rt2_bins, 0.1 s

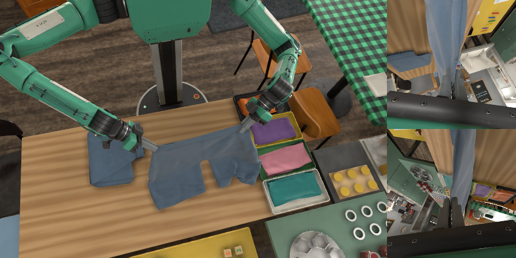R 604 -178 364, 34 67 -66, -89 0 -46, 3. L 610 169 363, 33 -67 -66, 89 -1 45, 3. Base. Camera 963 -147 1293, -39 13 -91, 25 97 3

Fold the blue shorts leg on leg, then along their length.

0 122 128 123 128 127 128 253 122 128 123 128 127 128 255 128 128 128
